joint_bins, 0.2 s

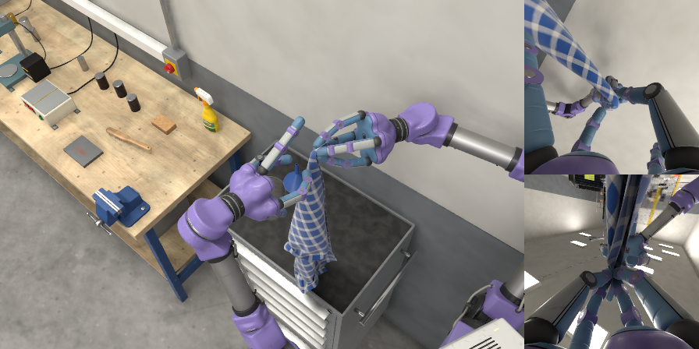R joints 13 142 102 43 58 23, 541 -234 737, 54 84 11, -70 37 62, 0, tips 0 -9 181, 13 2 182, 1 10 184, -12 -2 181. L joints 103 -14 46 -139 119 17, 570 -161 725, -17 -96 -23, 98 -18 -1, 39, tips 0 30 179, 146 0 157, 0 -29 179, -144 0 159. Camera 166 390 1640, 40 -43 -81, -80 -60 -7

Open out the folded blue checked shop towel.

128 128 128 128 128 128 0 128 128 128 128 128 128 128 128 128 128 128 128 132 124 119 126 132 124 52 128 128 128 128 128 128 128 128 128 128 128 128
